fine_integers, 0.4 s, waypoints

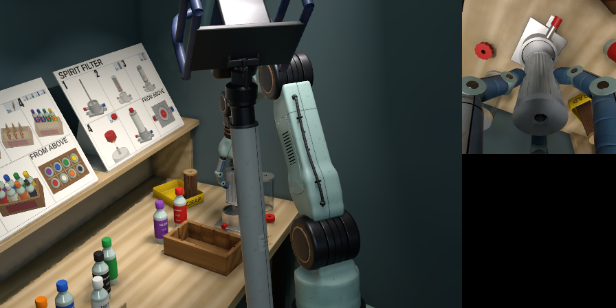R 466 -70 141, 1 2 -100, 83 56 1, 35, tips 0 -26 146, 24 13 146, -20 12 146. Base. Camera -851 728 871, 79 -47 -38, -52 -86 -1
46629,-6966,14111,-14780,-27703,-276,3521,0,-2591,14604,2355,1329,14629,-2047,1225,14607,0,0,0

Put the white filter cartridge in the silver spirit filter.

46653,-7073,13351,-14780,-27700,-275,2020,0,-1516,14186,1023,381,14025,-828,539,14094,-10,14,-3
